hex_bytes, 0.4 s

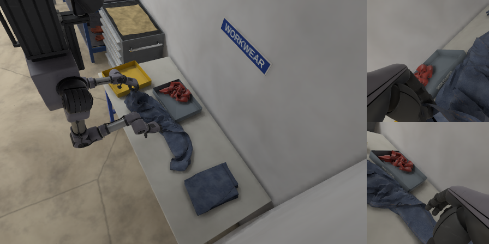R -7 1309 809, 4 100 3, 72 -5 69, 83, tips 15 -2 124, 25 96 126, 5 96 125, -15 95 122, -38 95 107. L -170 1410 1246, 17 98 4, -96 18 -24, 0, tips 12 -41 123, 21 -49 125, 5 -51 127, -11 -47 122, -28 -48 109. Base. Camera 2415, 13 81 57, 99 -16 0

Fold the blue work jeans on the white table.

80080080080080080021F8008008008008008008008008008008008008008008007FD81482C7EA7F0804FFF800800800800800800800800800800800800800800800800800800
